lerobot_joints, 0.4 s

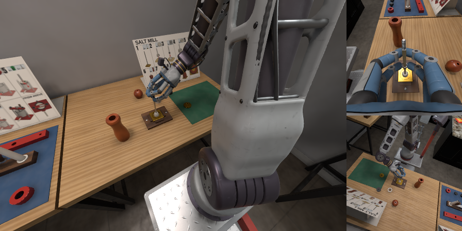R joints 22 19 126 52 73 -56, 694 45 158, 0 82 -57, 100 0 0, 0, tips 18 -7 146, 18 6 146, -18 13 147, -18 -12 147. Torso joints 355. Camera 299 153 483, 57 -31 -76, -48 -88 0
{"j1.pos": 22.3, "j2.pos": 18.6, "j3.pos": 125.8, "j4.pos": 52.3, "j5.pos": 73.4, "j6.pos": -55.7, "grip.pos": 0, "thumb_x.pos": 18.4, "thumb_y.pos": -6.7, "thumb_z.pos": 146.1, "index_x.pos": 18.4, "index_y.pos": 5.9, "index_z.pos": 146.0, "middle_x.pos": -18.4, "middle_y.pos": 13.0, "middle_z.pos": 147.1, "ring_x.pos": -18.4, "ring_y.pos": -12.2, "ring_z.pos": 147.1, "t1.pos": 355.0}

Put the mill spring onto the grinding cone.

{"j1.pos": 22.3, "j2.pos": 19.9, "j3.pos": 126.2, "j4.pos": 52.7, "j5.pos": 72.4, "j6.pos": -57.0, "grip.pos": 0, "thumb_x.pos": 18.4, "thumb_y.pos": -4.6, "thumb_z.pos": 144.8, "index_x.pos": 18.4, "index_y.pos": 1.4, "index_z.pos": 144.2, "middle_x.pos": -18.4, "middle_y.pos": 4.8, "middle_z.pos": 144.3, "ring_x.pos": -18.4, "ring_y.pos": -3.1, "ring_z.pos": 143.7, "t1.pos": 355.0}
